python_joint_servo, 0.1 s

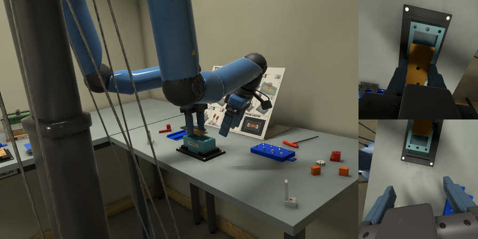R joints 0 -3 100 24 -100 -97, 400 -125 920, -8 40 -91, 98 20 1, 93. L joints -29 3 91 0 -94 -71, 407 37 886, 0 0 -100, -98 17 0, 40. Torso joints 823. Base. Camera -410 -699 1238, 68 68 -27, 68 -72 -10
right.servo_j([-0.007, -0.056, 1.745, 0.418, -1.752, -1.702])
right.gripper.move(0.093)
left.servo_j([-0.502, 0.046, 1.586, -0.002, -1.635, -1.245])
left.gripper.move(0.040)
torso.move(0.823)
base.move(0.000, 0.000, 0.000)

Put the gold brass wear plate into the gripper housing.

left.servo_j([-0.525, 0.049, 1.567, 0.000, -1.616, -1.223])
left.gripper.move(0.035)
